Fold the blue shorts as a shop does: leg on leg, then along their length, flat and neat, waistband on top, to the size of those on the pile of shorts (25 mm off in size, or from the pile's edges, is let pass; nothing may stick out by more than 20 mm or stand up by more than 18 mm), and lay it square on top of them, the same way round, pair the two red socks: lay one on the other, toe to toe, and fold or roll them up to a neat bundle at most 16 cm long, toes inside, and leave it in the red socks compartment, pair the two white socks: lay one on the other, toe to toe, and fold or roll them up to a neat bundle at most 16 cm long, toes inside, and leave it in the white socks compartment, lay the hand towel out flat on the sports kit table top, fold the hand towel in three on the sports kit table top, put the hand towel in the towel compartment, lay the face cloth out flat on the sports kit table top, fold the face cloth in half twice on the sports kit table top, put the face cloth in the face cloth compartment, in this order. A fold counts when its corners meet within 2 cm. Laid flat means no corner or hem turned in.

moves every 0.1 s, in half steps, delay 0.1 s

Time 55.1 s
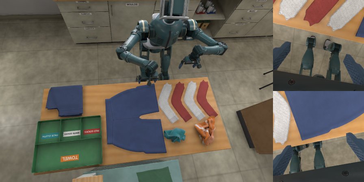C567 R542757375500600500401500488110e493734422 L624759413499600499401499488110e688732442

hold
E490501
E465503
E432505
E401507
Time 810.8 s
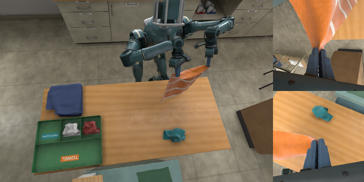C567 R580709364523582447424481438002e500694383 L635708385522583448547537580004e675688461

B476460473
B477460473
B477461474
B477462474
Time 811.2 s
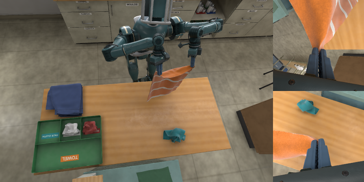C567 R551709366519582446419481444002e472694392 L607708383518583447553537576004e653688455

B477463475
B478463475
B479464476
B480467478
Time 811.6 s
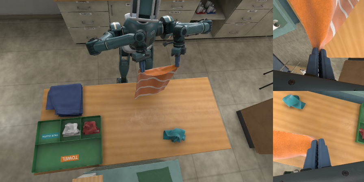C567 R523709370514582444415481450002e447694402 L581708383514583446559537572004e632688451

B481468479
B482470480
B484472481
B485474482
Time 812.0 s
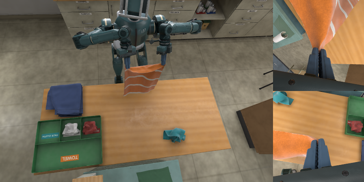C567 R501709375511582444413481456002e426694412 L559708384510583445563537568004e614688449

B486476484
B487479486
B489481488
B491484490
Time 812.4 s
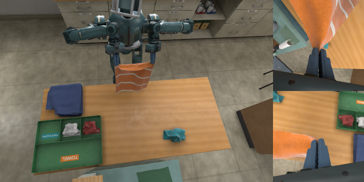C567 R485709379508582443411481459002e411694420 L544708385508583444566537565004e601688448

B493487491
B494490493
B496492495
B497495497
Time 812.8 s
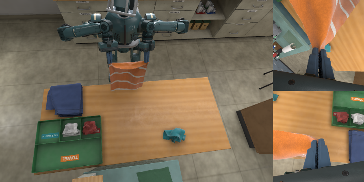C567 R475709383507582443409481462002e403694425 L534708387506583444568537563004e593688448

hold
hold
hold
hold
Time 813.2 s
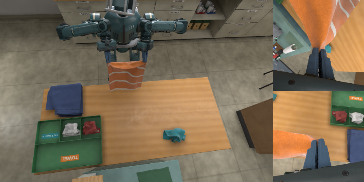C567 R472709384506582443409481463002e401694426 L531708388506583444568537563004e592688448

hold
E512498
E535494
E559490
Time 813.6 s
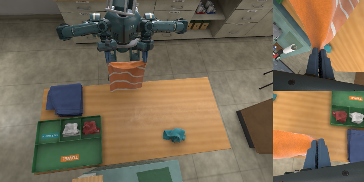C567 R472709384506582443409481463002e401694426 L531708388506583444568537563004e592688448

E568488
E555491
hold
hold
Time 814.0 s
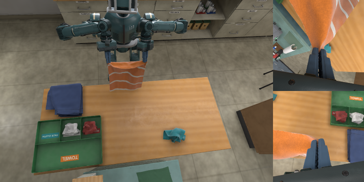C567 R472709384506582443409481463002e401694426 L531708388506583444568537563004e592688448

hold
hold
hold
hold
hold
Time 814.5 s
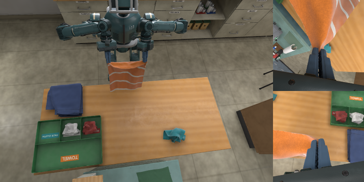C567 R472709384506582443409481463002e401694426 L531708388506583444568537563004e592688448

hold
hold
R505500509504500500500 L505500513504500500500
R510502519510498503500 L511502525508500501500
R515500530514496503500e514482505 L518502538514500501500
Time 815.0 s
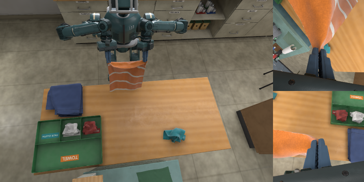C567 R473709385506583445409481462002e402694426 L532708389506584446568536563004e592688448

R516498536516496504500e513472513 L521502546516498502500
R512500539518496504500e510470517 L517500548518498502500
R506504541520496504500e506472519 L513500548518498502500
R504504541518498504500e505480515 L509502549518498502500e508490519
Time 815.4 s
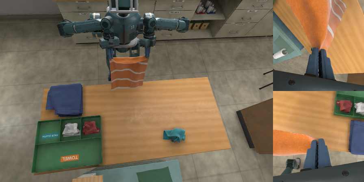C567 R476709392505589455411483457002e404689428 L536708399505589456567530568004e595689451

R502502542518498504500e503482514 L507504551518498502500e507484527
R495504550520498502500e496482518 L502506555520500502500e506486523
R488506555520498502500e488488517 L498508556520500502500e504486521
R486514555520500502500e487498509 L496512554520500502500e504486523
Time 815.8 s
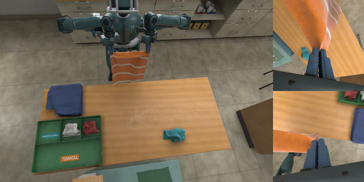C567 R475710402504595468412488454002e405685431 L537709410504595468566522572004e597687456

R487518549518500502500e490504503 L497516548520500502500e504492517
R490520533516500502500 L499520532516500502500
R494526517512500501500 L500528518512500501500
R497536508508500501500 L501538508
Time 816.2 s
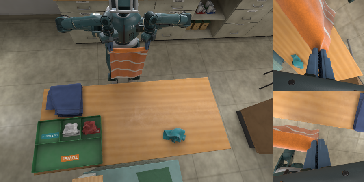C567 R473713411503598479412492452002e402685433 L537713418503598479566514574004e598685459

R497544506 L502544504504500500500
R497552506502500500500 L502552504
R498556504502500500500 L500558502504500500500
R500556500504500500500e491518493 L500556502
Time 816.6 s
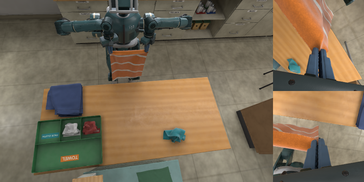C567 R473722412502598481412493452002e400689431 L537721419502598482566512574004e601689458

R504554498e495514491 L498552500
R504552498504500500500e497516490 L498550498502500500500
R502552500 L500550496
R500552498 L502550496504500500500
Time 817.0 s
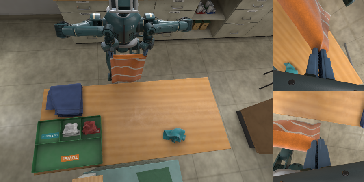C567 R473735412501599484412494452002e399693429 L536734419502599484566511574004e603693457

R501552494502500500500 L502548496
R501550492 L503548494502500498500
R501550492502500498500 L501548492502500498500
R499548490502500498500 L499548490502500500500
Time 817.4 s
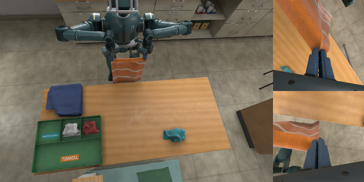C567 R473746411501599485412494452002e398697426 L537745418502599486566509575004e604697455

R499546490504500500500 L501548488502500500500
R501546488 L505548486502500500500
R502546482 L506546485
R504544476 L504544478
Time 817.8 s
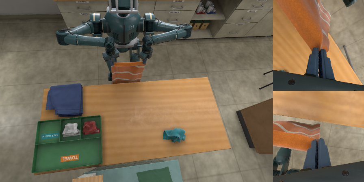C567 R473756409501599487412495452002e398703423 L537755415502599487566509575004e605701452

R505540472 L503542472
R506540466 L504542466
R506540464 L502540464
R506538462 L504538462
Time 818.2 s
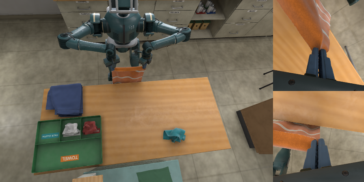C567 R474765402501599487412495452002e399707420 L538764409502599487566508575004e605706448

R506534464 L506534462
R506528464498500500500 L506528462
R506524462 L506526462498500500500
R504524458498500500500 L506524460
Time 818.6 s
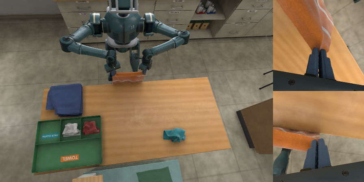C567 R476772395501599487412495452002e401712417 L539771401502599487566509575004e603710445

R503524456496500498500 L506524458498500500500
R501522454 L507524456496500500500
R501520454 L505522456
R503516456498500500500 L507516456
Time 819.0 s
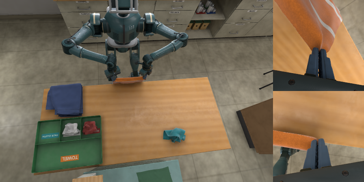C567 R476777385502599485412495452002e403715415 L540776392502599485566510575004e601713441

R504512462 L508512461498500500500
R505508468498500500500 L505508468
R504508476498500500500 L503506476
R501504486 L501502486
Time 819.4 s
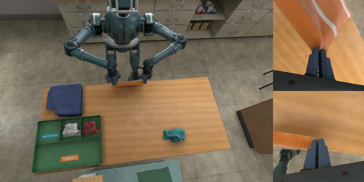C567 R477779378502599484412494452002e406718414 L541779385502599484566511574004e599715439

hold
hold
L500500500
R500500500 Le496492500
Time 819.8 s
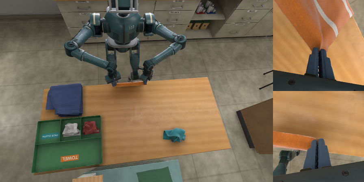C567 R477780376502599484412494452002e407718413 L541779383502599484566511574004e598715438

hold
hold
hold
hold
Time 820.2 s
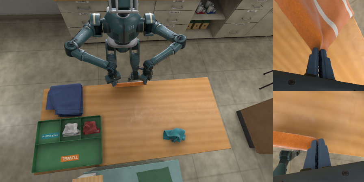C567 R477780376502599484412494452002e407718413 L541779383502599484566511574004e598714438

hold
hold
hold
hold
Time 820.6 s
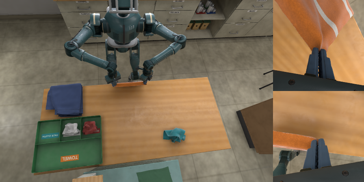C567 R477780376502599484412494452002e407718413 L541779383502599484566511574004e598714438

hold
R503512488498500500500e508498497 L503512490498500498500
R507526475496500500500 L504524478494500497500
R508538465492498499500 L506538466492500499500
R508546459490498499500 L506542458492500499500
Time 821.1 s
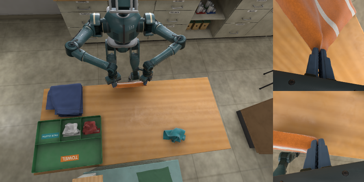C567 R478782374502598482412493452002e408718413 L542782381503598482566511574004e597715437

R507546454490500499500 L507546454492500499500
R505544454492500499500 L507546454490500499500
R505542454490500497500 L507546456490500499500
R507542456490500497500 L505544456490500497500
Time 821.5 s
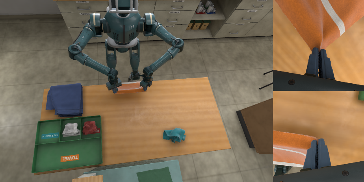C567 R479792364503597476413491452002e412724410 L543791372503597477566516574004e595721434

R506540458490500499500 L503540454490500499500
R506538458490500499500 L503538454490500499500
R505536456490500499500 L505540452490500499500
R503536456490500499500 L501540450490502499500
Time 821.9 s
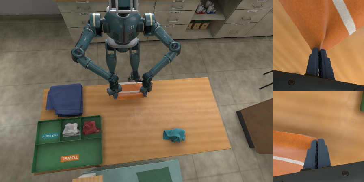C567 R480801355504595469412488453002e416729409 L544800362504595470566520572004e591726430

R499540456490502499500 L497538447488502499500
R495540455490502499500 L493536449488500499500
R489538453490500499500 L491536451490502499500
R487538450490500499500 L489536451490502499500
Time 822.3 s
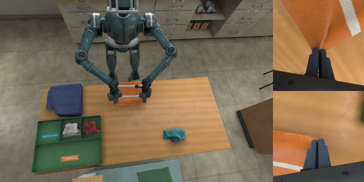C567 R480809346504593463412486455002e420735408 L543809352505593463567524570004e585733426

R487532454490502499500 L489532455490500499500
R488526465492502499500 L488528461492500499500
R489520471494500499500 L489522467492502499500
R490516477494500499500 L493516475
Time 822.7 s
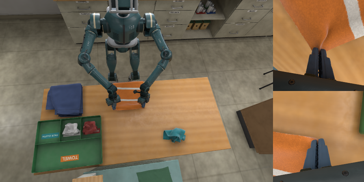C567 R478816336504590457411484456002e423741407 L541816342505591458568528568004e577739423

R494510485 L497510486
hold
L500500500498500500500
hold
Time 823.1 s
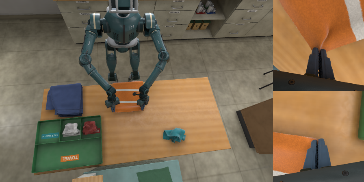C567 R476819333505589455411483457002e424743408 L540818339505590456568529567004e574742422

hold
hold
hold
hold
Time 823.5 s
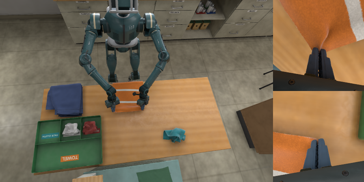C567 R476819333505589455411483457002e424743408 L540818339505589455568529567004e574742422

B508500500
B521501501
B537503503
B549504504
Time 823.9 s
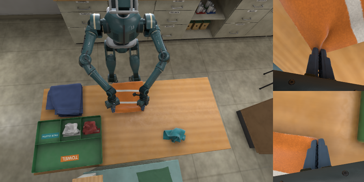C567 R477818330505589455411483457002e425743404 L540817336506589455568530567004e575742418

B557505504
B560505504
B558505504
B553504504
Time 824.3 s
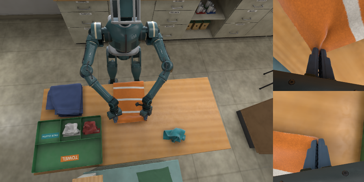C567 R483818307505589455412483456002e430743381 L547818313506589456567529568004e580742397

B542504503
B529503502
B513501501
hold
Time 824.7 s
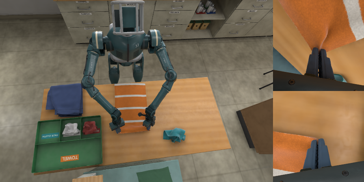C567 R488819288506589456412483455002e435743362 L552818295506590456567529569004e584742379

hold
hold
hold
hold
